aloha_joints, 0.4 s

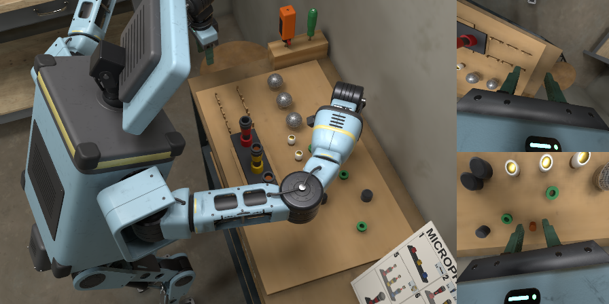R joints 115 28 -85 68 87 -94 46, 623 -206 85, -1 0 -100, 9 100 -1, 38. L joints 149 46 -105 118 -66 88 -113, 421 198 209, 0 0 -100, 1 100 0, 50. Torso joints 406. Base. Camera 23 -818 1291, 22 52 -83, 88 -48 -6
[2.606, 0.807, -1.836, 2.054, -1.161, 1.536, -1.969, 0.45, 2.000, 0.483, -1.482, 1.189, 1.517, -1.637, 0.795, 0.35, 0.406, 0.000, 0.000, 0.000]

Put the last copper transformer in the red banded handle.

[2.606, 0.807, -1.836, 2.054, -1.160, 1.536, -1.969, 0.45, 1.979, 0.418, -1.483, 1.009, 1.487, -1.602, 0.678, 0.35, 0.406, 0.000, 0.000, 0.000]
